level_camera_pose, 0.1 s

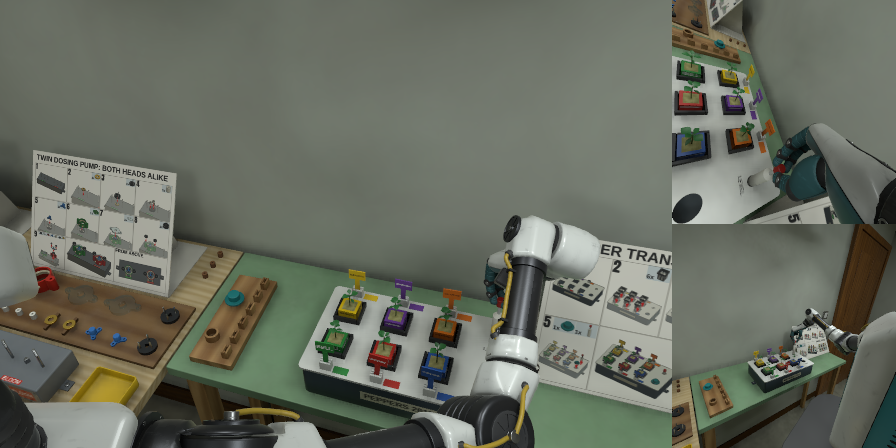R 261 797 749, 0 100 1, -43 -1 90, 4, tips 15 35 124, 25 54 125, 6 54 125, -11 43 56, -22 42 51. Base. Camera 997, -3 63 78, 100 6 0
R565699437500600501457499590004t500500500i500500500m500500500r500500500l500500500 B500500500

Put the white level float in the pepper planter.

R565701437500600501457499590000t503513496i497489496m500497499l501500500
